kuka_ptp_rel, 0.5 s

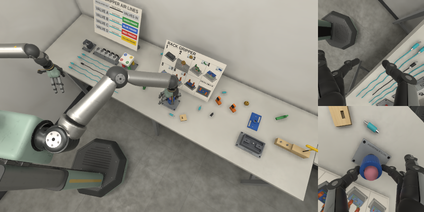R joints 106 27 132 64 48 32 65, 507 -648 72, 0 0 -100, -29 96 0, 45, tips 0 -32 145, 23 84 143, 0 31 146, -23 77 145. L joints 106 26 -114 103 -71 10 0, 510 124 129, -2 1 -100, 97 24 -1, 54, tips 0 36 145, 23 -102 129, 0 -35 146, -23 -102 129. Torso joints 789. Base. Camera -6 -694 1178, 37 10 -92, 17 -98 -4

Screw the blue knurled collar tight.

R: PTP_REL {A1 0.62, A2 0.58, A3 1.35, A4 0.10, A5 -1.82, A6 1.08, A7 58.42}
R: GRIP(30.4)
R: SET_index({index_x 0.0, index_y -4.9, index_z 2.2})
L: PTP_REL {A1 0.05, A2 0.00, A3 0.02, A4 0.00, A5 -0.04, A6 0.06, A7 -0.01}
L: GRIP(54.6)
